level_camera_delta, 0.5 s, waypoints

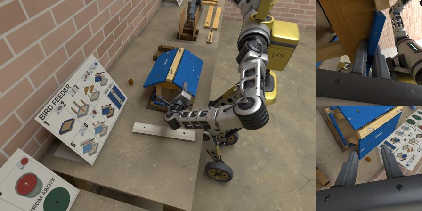R 173 430 1070, -26 71 -65, -26 -70 -66, 40. L 117 615 713, 28 -1 96, 48 -86 -15, 10. Base. Camera 794, 0 72 69, 100 0 0

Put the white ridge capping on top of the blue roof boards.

R500500500 L500500500500500500524 B500500500
